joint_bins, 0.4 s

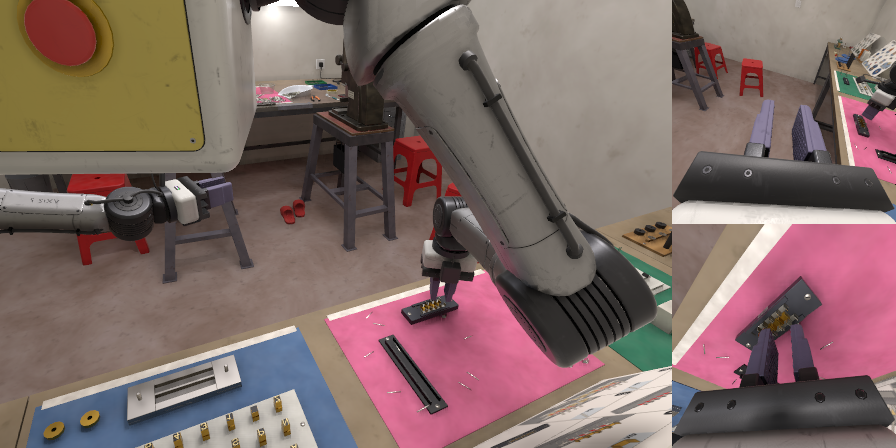R joints -30 33 13 104 36 -79 11, 224 -479 58, 0 0 -100, -24 -97 0, 18. L joints 28 32 -85 107 -83 -25 116, 371 -43 221, 55 -83 0, -83 -55 0, 24. Torso joints 546. Base. Camera -339 -189 554, 86 -11 -51, -10 -99 3

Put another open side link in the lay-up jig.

126 115 149 124 126 123 163 49 128 128 128 128 128 128 128 64 128 128 128 128
